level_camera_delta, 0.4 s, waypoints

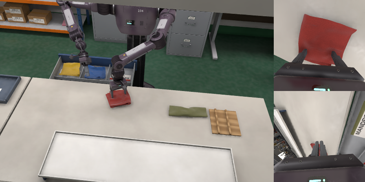R -304 1221 1325, 23 74 -64, 6 64 76, 4. L -86 1313 1231, 0 100 -1, -91 0 -41, 85. Base. Camera 2130, 2 72 69, 100 -3 0

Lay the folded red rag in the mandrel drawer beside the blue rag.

R501500500500500500503 L495500530500519499500 B500500500
